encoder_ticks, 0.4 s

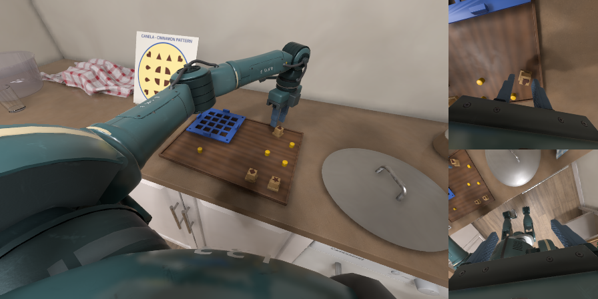R joints 161 28 -116 85 -30 109 -127, 324 -140 1361, 0 0 -100, 0 -100 0, 110. L joints 85 20 -78 47 -100 95 -77, 623 207 982, -1 0 -100, 97 -22 -1, 36. Torso joints 414. Base. Head 37 44. Camera 95 48 1346, 57 43 -70, 60 -80 0
3884,2361,732,3017,1702,3289,605,110,3020,2279,1161,2580,910,3131,1169,36,414,0,0,2048,2466,2552

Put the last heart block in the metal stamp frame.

3884,2361,732,3017,1702,3288,605,110,3016,2257,1158,2550,904,3114,1158,36,414,0,0,2048,2466,2552
